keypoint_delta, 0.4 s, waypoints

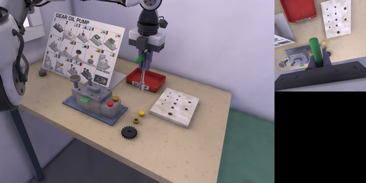R 48 309 595, 1 100 2, 89 0 -46, 16. Base. Camera 517, 4 58 81, 100 -7 0

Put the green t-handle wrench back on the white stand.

R602541469514500494487500509
